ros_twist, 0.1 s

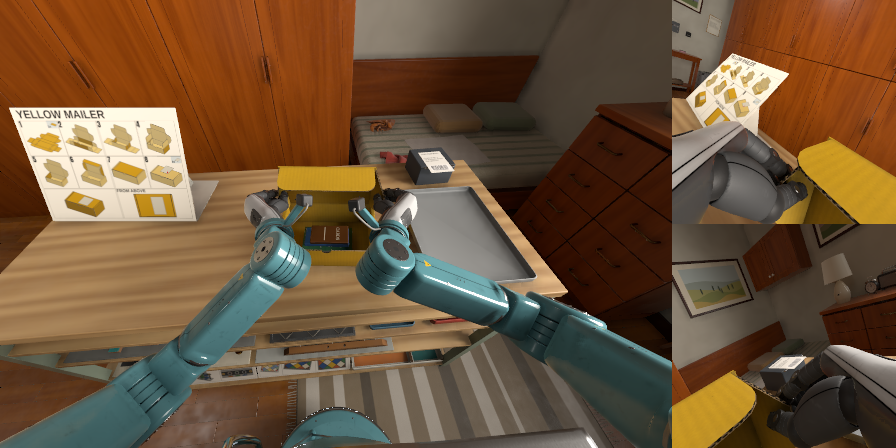R 548 -131 978, 86 27 -43, 34 -93 11, 0, tips 16 45 123, 21 57 125, 4 57 123. L 568 91 971, 84 -32 -44, -40 -91 -9, 0, tips 25 -45 122, 23 -58 127, 4 -54 123. Base. Head -4 48. Camera 157 -6 1332, 67 -5 -74, -7 -100 0

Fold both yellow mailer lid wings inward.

right_twist: {linear: {x: 0.039, y: 0.029, z: 0.000}, angular: {x: 0.01, y: 0.03, z: 0.04}}
right_gripper: {position: 0.000}
right_thumb: {thumb_x: 0.000, thumb_y: 0.000, thumb_z: 0.000}
right_index: {index_x: 0.000, index_y: 0.000, index_z: 0.000}
right_middle: {middle_x: 0.007, middle_y: 0.015, middle_z: 0.007}
left_twist: {linear: {x: 0.007, y: -0.006, z: -0.002}, angular: {x: 0.05, y: -0.01, z: 0.04}}
left_gripper: {position: 0.000}
left_thumb: {thumb_x: 0.000, thumb_y: 0.000, thumb_z: 0.000}
left_index: {index_x: 0.000, index_y: 0.000, index_z: 0.000}
left_middle: {middle_x: 0.000, middle_y: 0.000, middle_z: 0.000}
cmd_vel: {linear: {x: 0.000, y: 0.000}, angular: {z: 0.00}}
head: {pan: 0.00, tilt: 0.00}
